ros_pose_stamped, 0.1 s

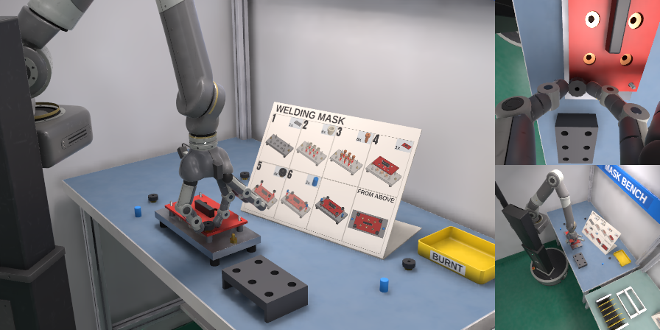R 130 -371 93, 0 0 -100, 78 -62 0, 23, tips 0 -25 176, 30 123 159, 0 22 179, -30 125 157. Base. Camera -993 -842 685, 89 30 -36, 31 -95 -3
pose: {position: {x: 0.1299, y: -0.3709, z: 0.0928}, orientation: {x: 0.901, y: 0.434, z: 0.002, w: 0.001}}
gripper: {position: 0.0234}
thumb: {thumb_x: 0.0000, thumb_y: -0.0249, thumb_z: 0.1763}
index: {index_x: 0.0303, index_y: 0.1227, index_z: 0.1589}
middle: {middle_x: 0.0000, middle_y: 0.0219, middle_z: 0.1788}
ring: {ring_x: -0.0303, ring_y: 0.1247, ring_z: 0.1571}
base: {forward: 0.0000, left: 0.0000, turn_left: 0.000}

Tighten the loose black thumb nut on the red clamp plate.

pose: {position: {x: 0.1301, y: -0.3711, z: 0.0919}, orientation: {x: 0.926, y: 0.378, z: 0.002, w: 0.001}}
gripper: {position: 0.0070}
thumb: {thumb_x: 0.0000, thumb_y: -0.0145, thumb_z: 0.1723}
index: {index_x: 0.0303, index_y: 0.1232, index_z: 0.1584}
middle: {middle_x: 0.0000, middle_y: 0.0059, middle_z: 0.1723}
ring: {ring_x: -0.0303, ring_y: 0.1231, ring_z: 0.1586}
